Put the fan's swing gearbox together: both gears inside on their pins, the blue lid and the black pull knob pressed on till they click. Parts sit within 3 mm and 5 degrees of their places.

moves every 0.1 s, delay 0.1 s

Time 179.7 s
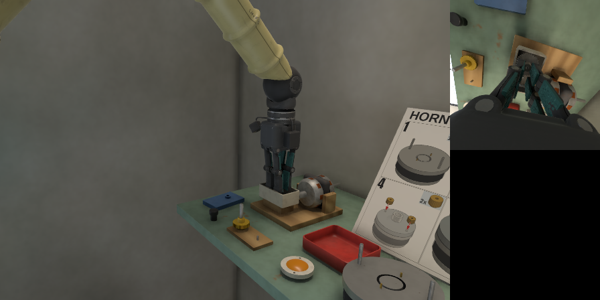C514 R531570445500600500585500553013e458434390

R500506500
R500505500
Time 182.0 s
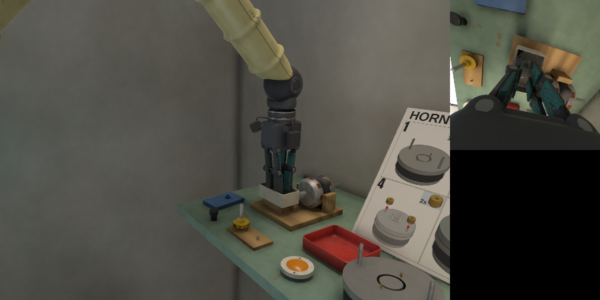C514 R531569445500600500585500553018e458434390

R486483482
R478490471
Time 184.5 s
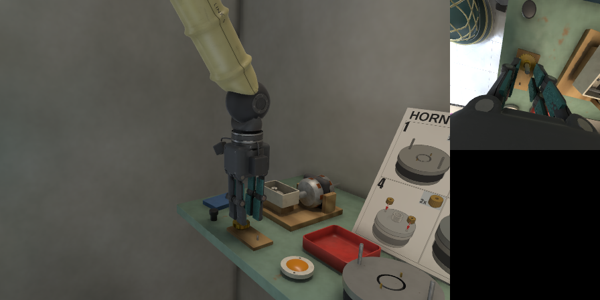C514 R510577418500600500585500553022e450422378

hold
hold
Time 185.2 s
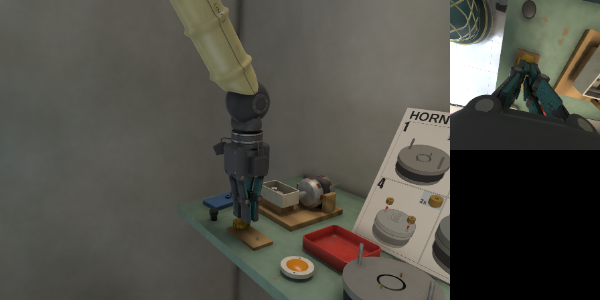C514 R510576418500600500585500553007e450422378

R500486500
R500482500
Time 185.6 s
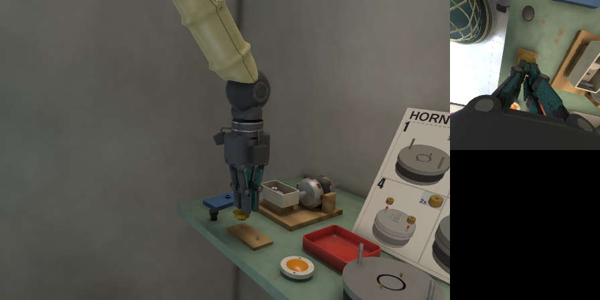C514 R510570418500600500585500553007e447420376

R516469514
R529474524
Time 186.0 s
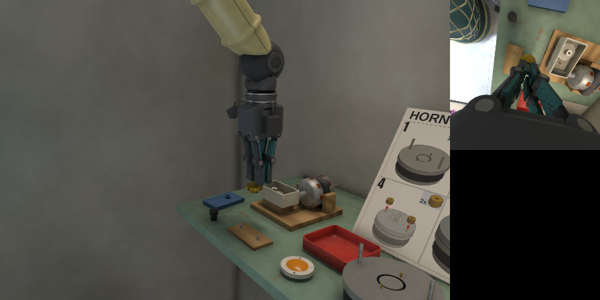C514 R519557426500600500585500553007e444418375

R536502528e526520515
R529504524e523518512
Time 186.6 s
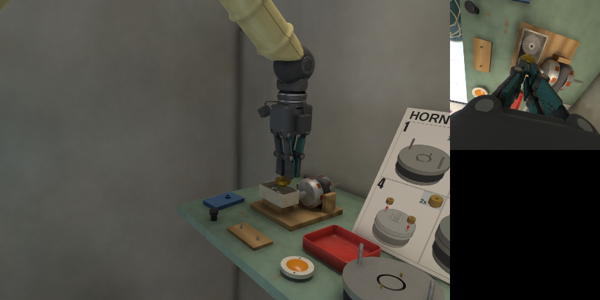C514 R535560438500600500585500553007e457429383

hold
hold
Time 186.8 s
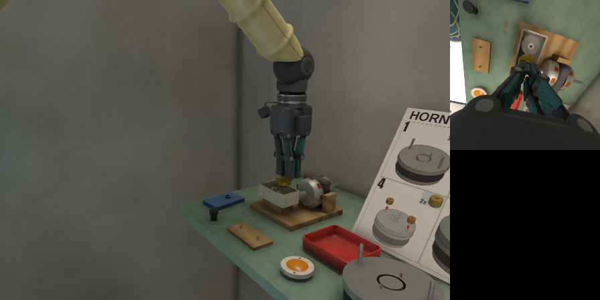C514 R535560438500600500585500553007e457429384

R500501500
R500507500
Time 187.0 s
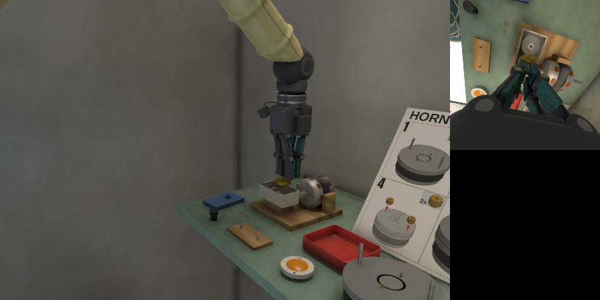C514 R535560439500600500585500553007e457429384

R499512500
R499511500
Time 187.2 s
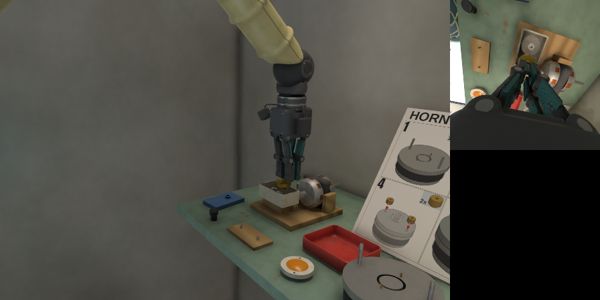C514 R535562438500600500585500553007e457430384

R500507500500499499500
R500505500
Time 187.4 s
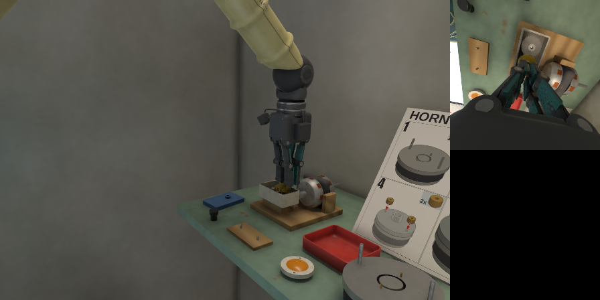C514 R535564439500600500585500553007e458431385

R500506500
R500506500
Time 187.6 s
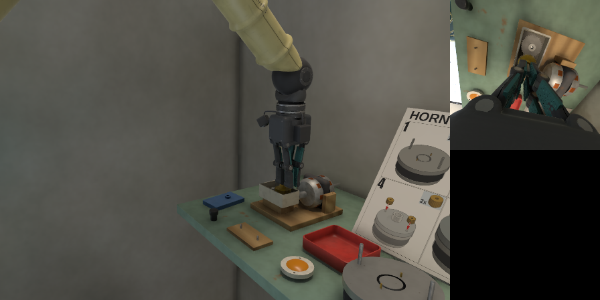C514 R535565438501600500585499553007e458431385

R499506500
R499506500
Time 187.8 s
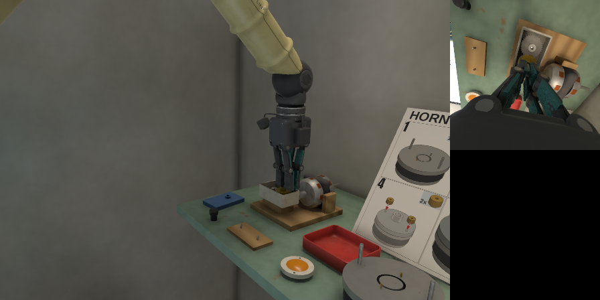C514 R535567439501600500585500553007e459432386

R500506500
hold
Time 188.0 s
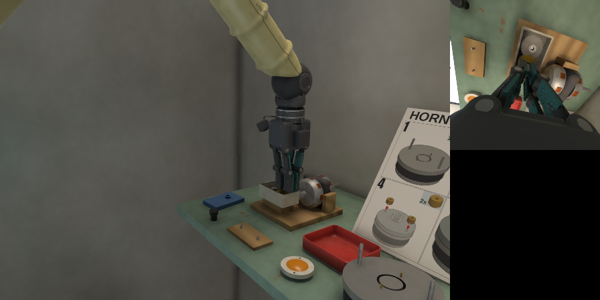C514 R535568439501600500585499553007e459432386

hold
R499501500500501500515
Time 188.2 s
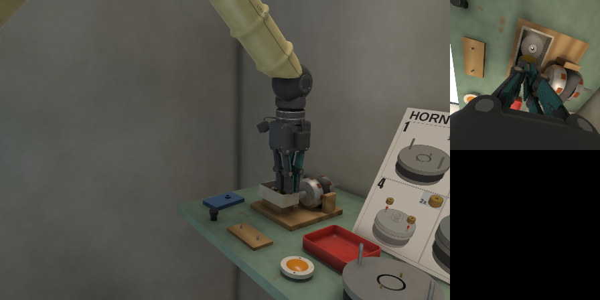C514 R535569438501600500585499553007e460432386

hold
R500500500
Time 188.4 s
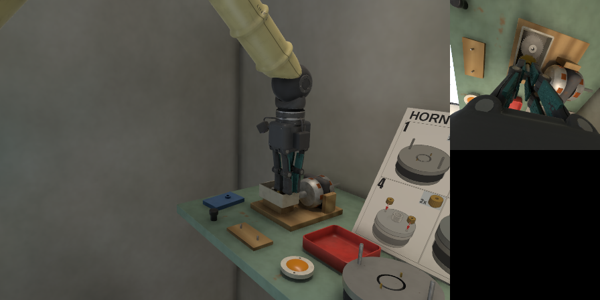C514 R535569439501600500585499553019e460433387

hold
hold
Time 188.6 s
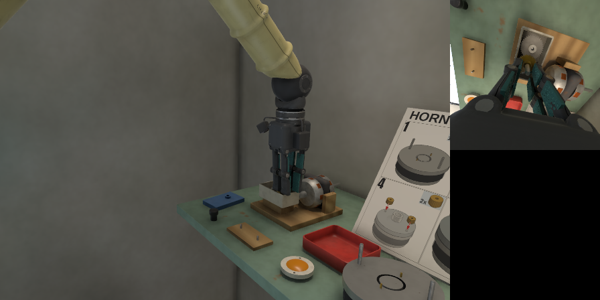C514 R535569439501600500585500553022e460433387

hold
R500494500
R499488500
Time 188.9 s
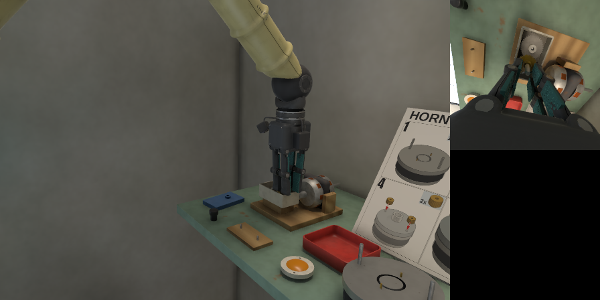C514 R535569439501600500585500553022e460433387

R499480500
R498476501500498500507
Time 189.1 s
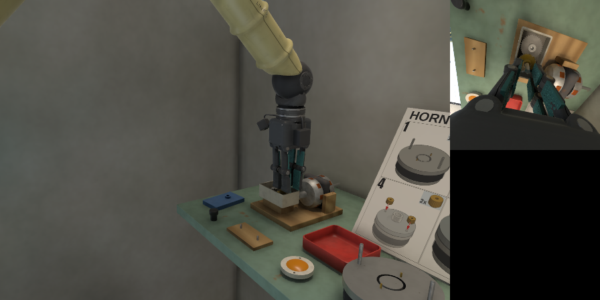C514 R535566438501600500585500553022e459431386

R492479505500489500500
R485487509500479501517
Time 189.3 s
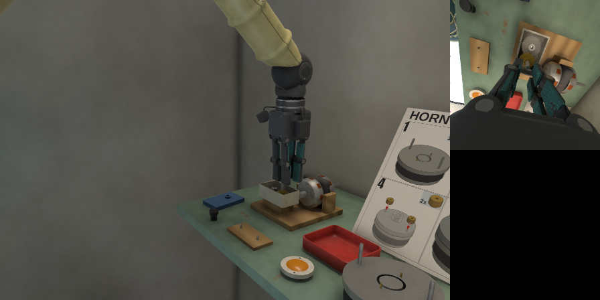C514 R535561439501600500584499554022e457429384

R479496512499471501500
R475502515500466500510
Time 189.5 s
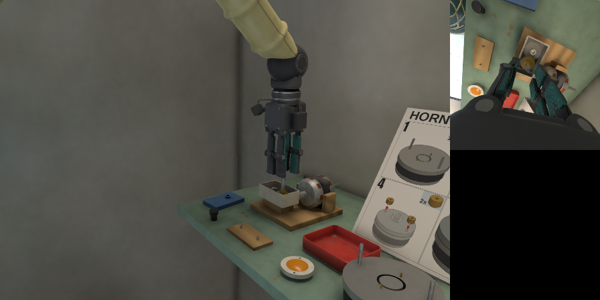C514 R531558440500600500575500566039e456427382

R473505516500464500500
R473504517500464500510
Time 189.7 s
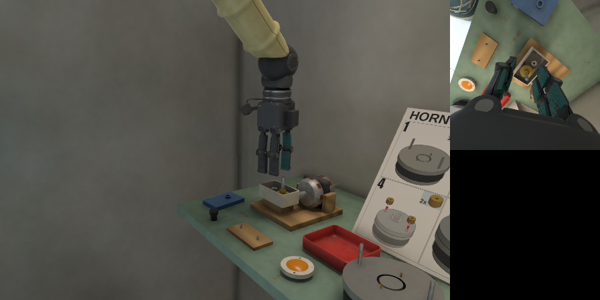C514 R526558444500600500556500583049e456426380

R474504517500464501500e511499489
R473505515500464501511e513500489
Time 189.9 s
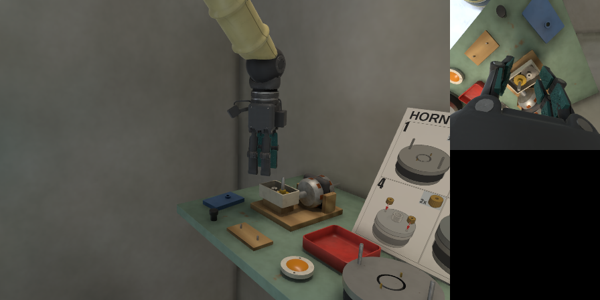C514 R520559447501600500531500595058e457426378

R473506515500464500500e512501492
R472507516500464500510e511503495
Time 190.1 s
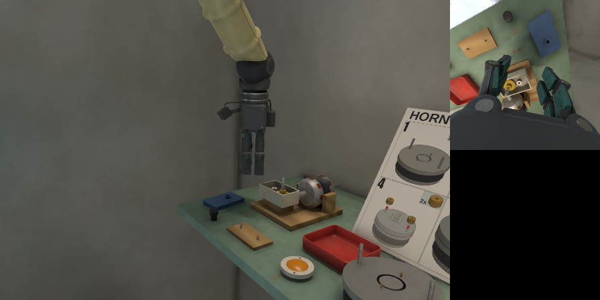C514 R514561451500600500504500600069e460426376

R472512517500464500500
R474519516501466501505
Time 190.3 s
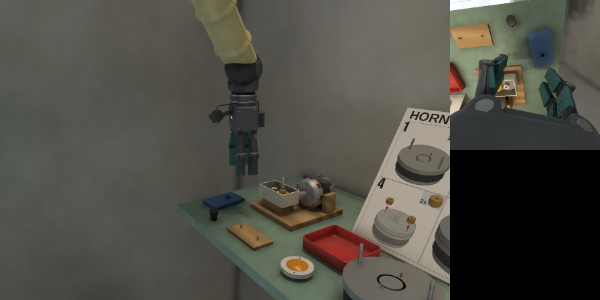C514 R508562454501600499476501597079e462426375

R479528513500472501500
R485535509500480500500
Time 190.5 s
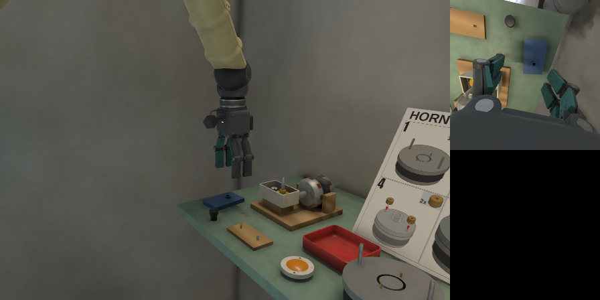C514 R502566458501600500452500587084e465428376

R491530505500490500500
R497520501
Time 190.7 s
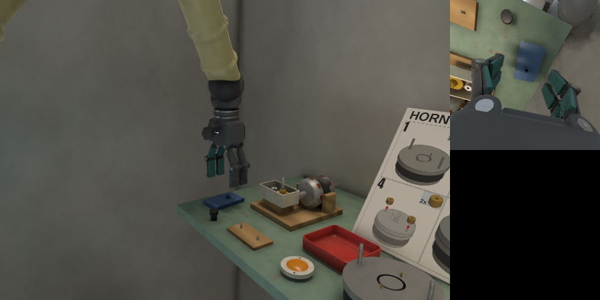C514 R499574460501600500438501578084e468432379

R500509499501500500500
hold
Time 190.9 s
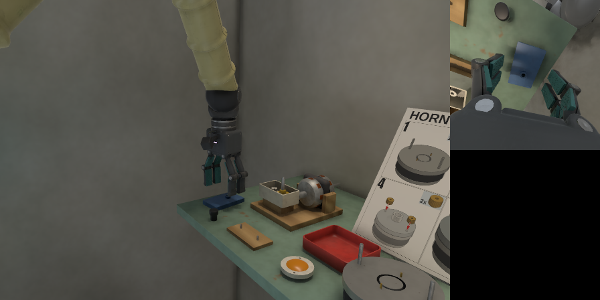C514 R498578460500600499436501577084e469435382

hold
hold
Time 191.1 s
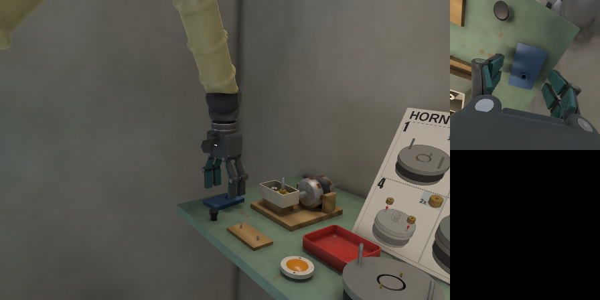C514 R498579460500600500436500577084e469435382

R499501500
R499508501
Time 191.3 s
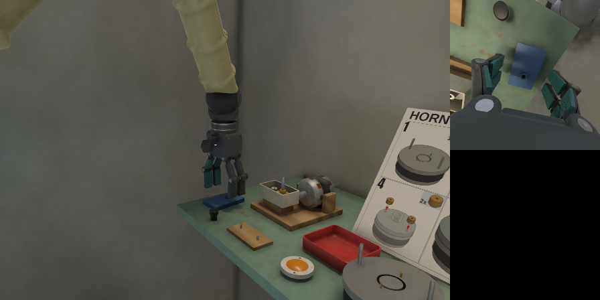C514 R498579460501600500436500577084e469435382

R499515501
R500516501500500501500
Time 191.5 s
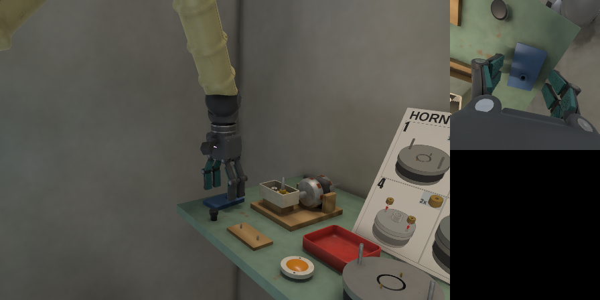C514 R498581460501600500436500577084e469435382

R500512500500500501464
R499506500
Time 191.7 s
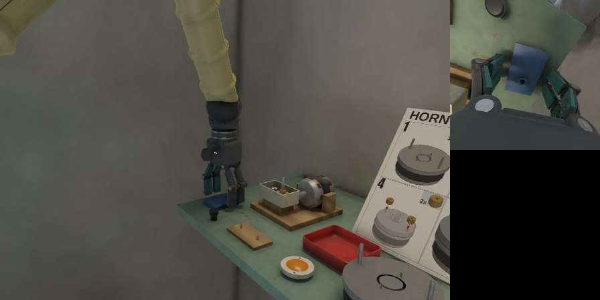C514 R498585460500600500436500577084e470438384

hold
hold
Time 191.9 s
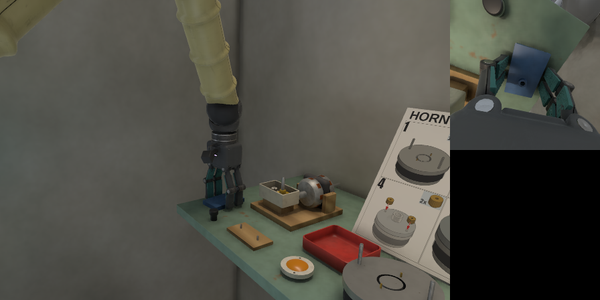C514 R498586460500600500436500577059e471438385

hold
hold
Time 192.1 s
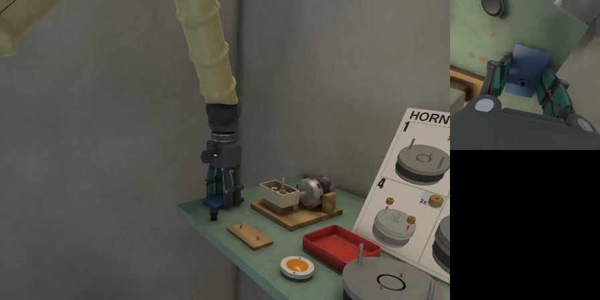C514 R498586460500600500436500577058e471438385

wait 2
R500495500
R500488499500501500500
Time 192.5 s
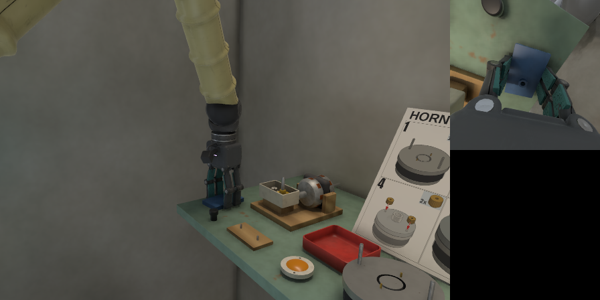C514 R498586460500600500436500577058e471438385

R500477499500505500500
R500466500500510500500
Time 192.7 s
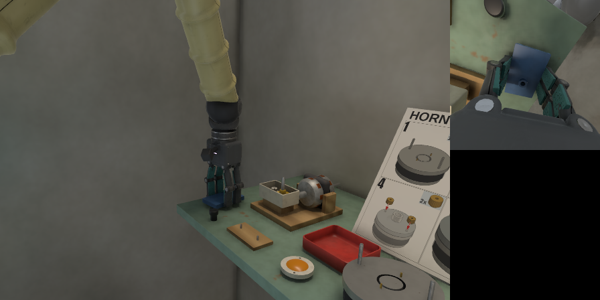C514 R498584460500600500436500577058e470437384

R502456499499515500500
R505452498499521500500
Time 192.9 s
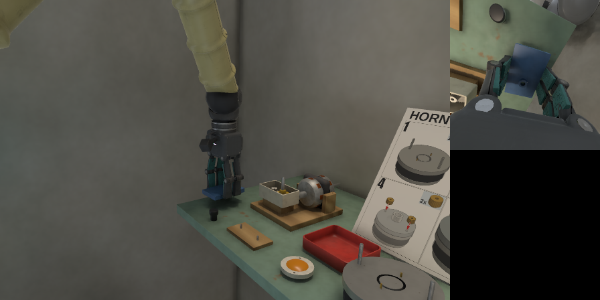C514 R498577460500600500442499582058e467433381

R512461495500527500500
R519474491500531500500
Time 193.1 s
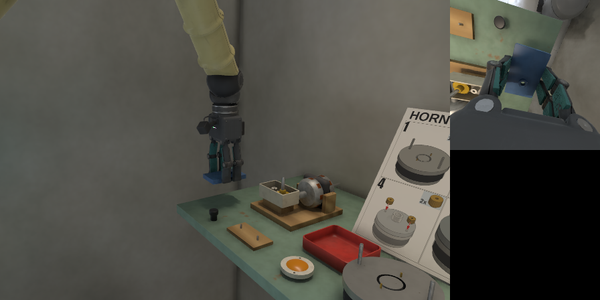C514 R499566460500600500455500590058e462428378

R523486490500532500500e490495500
R525493490500533500500
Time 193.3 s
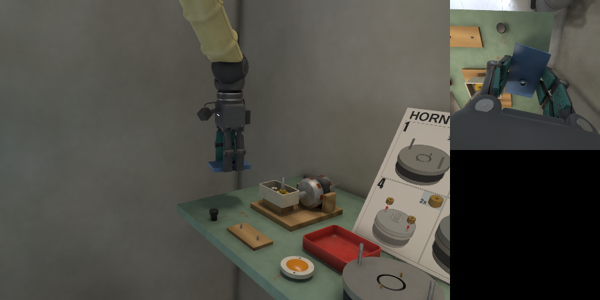C514 R503560458500600500477500597058e458425377

R525497488499533500500
R525499487499533500500
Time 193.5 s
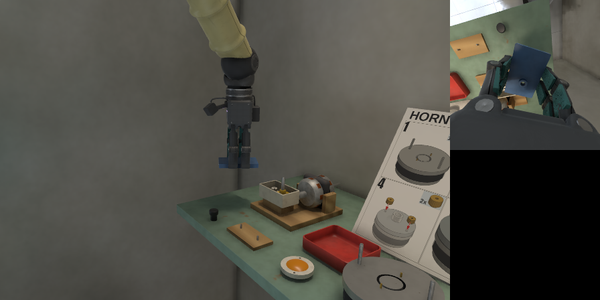C514 R508558456500600500503500600058e456425378

R526500487500532499500
R527500487500532499500
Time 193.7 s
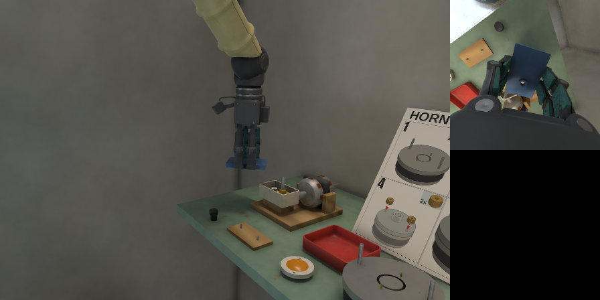C514 R514558453499600500528500596058e455425380

R526500488500532500500
R524501489500530500500
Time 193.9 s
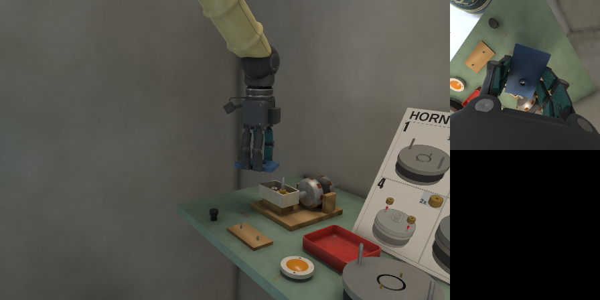C514 R520558450500600500550500586058e453426382

R521502490500526499500
R517503492499521499500
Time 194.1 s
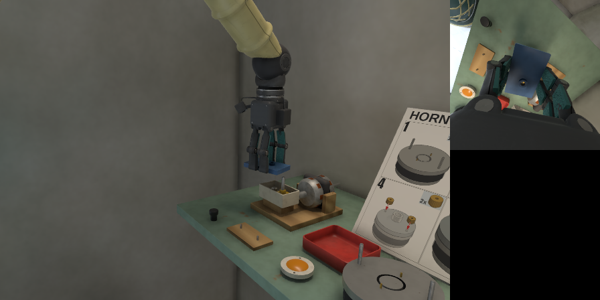C514 R525558447499600500569500572058e453428385

R512506494499514500500
R507508497500509500500
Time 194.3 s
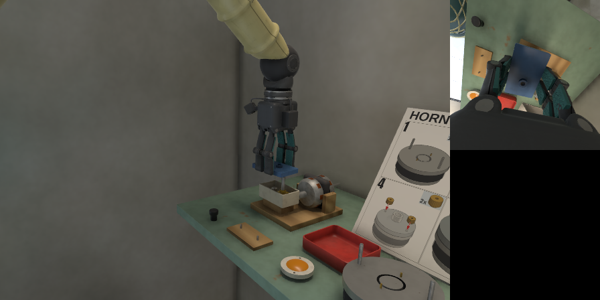C514 R529559446500600500580500560058e453429387

R503505498
hold
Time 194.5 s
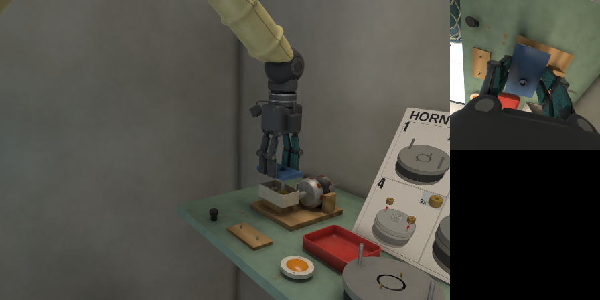C514 R531561445499600500584501554058e454431388

R500499500
hold
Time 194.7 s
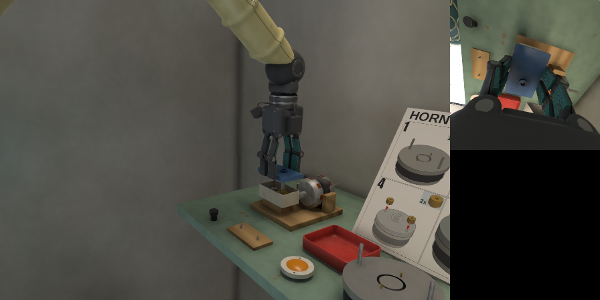C514 R531561445500600500585500553058e454431388

hold
hold
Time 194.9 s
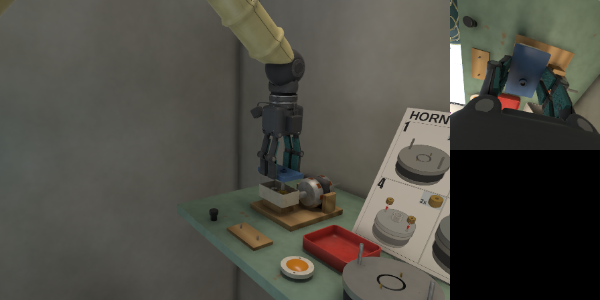C514 R532561445500600500585500553058e454431388

R499500500
R499503500500500499500
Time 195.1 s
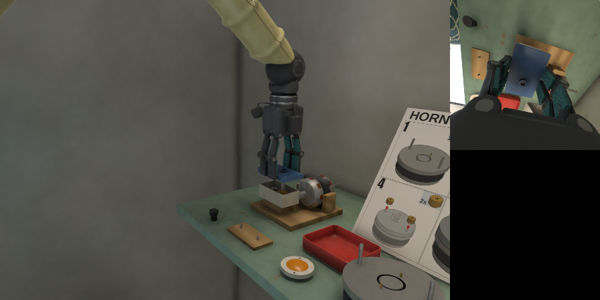C514 R532561445500600500585500553058e454431388

R499505500
R499506500
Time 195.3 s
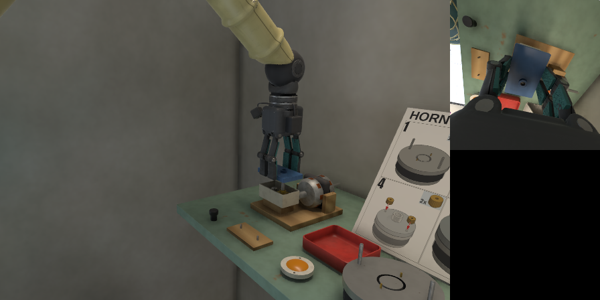C514 R531562445500600500585500553058e454431389

R500506500
R500506500
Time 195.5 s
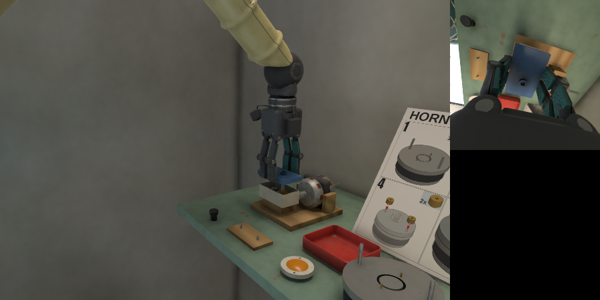C514 R531563445500600500585500553058e454431389

R500505500
R500505500501500501500
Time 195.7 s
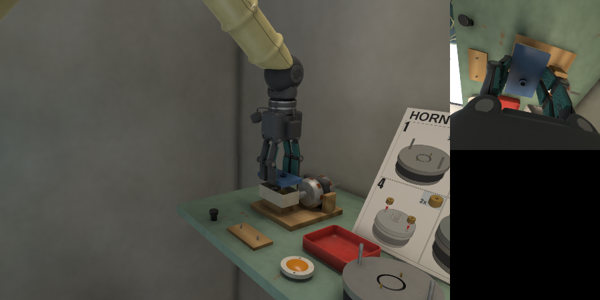C514 R531564445500600500585500553058e454432390

R501505500501500502500
R501506499500500503500
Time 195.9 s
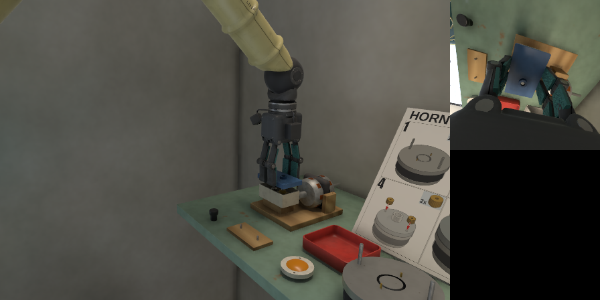C514 R531565445500600501585500553058e455432389

R501506500500500503500
R501505500500500502500
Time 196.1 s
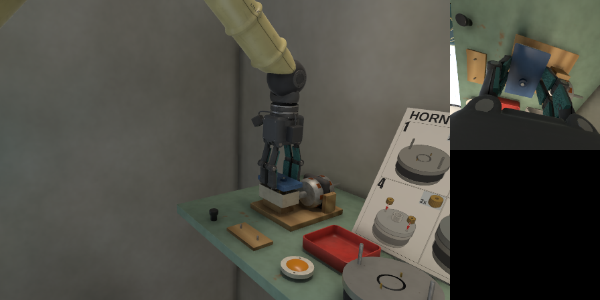C514 R532567444498600501585502553058e457433389

R500504500
R499503500
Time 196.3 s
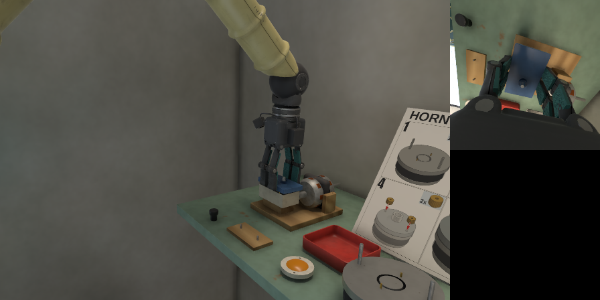C514 R532568445496600501585503553058e459434389

R497502501
R497501501
